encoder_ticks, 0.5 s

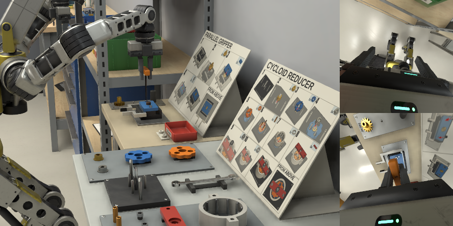R joints 143 48 -127 86 -58 98 127, 444 -308 139, 0 0 -100, 99 -14 0, 17. L joints 127 33 -68 107 138 -115 92, 255 114 224, 0 0 -100, 0 -100 0, 110. Torso joints 239. Base. Camera -194 -2085 584, 36 89 -29, 92 -38 -1
3675,2590,601,3025,1391,3165,3497,17,3498,2423,1276,3271,3613,738,3098,110,239,0,0,2048

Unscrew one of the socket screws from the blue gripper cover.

3671,2593,600,3030,1388,3160,3499,0,3498,2423,1275,3270,3613,738,3098,110,239,0,0,2048
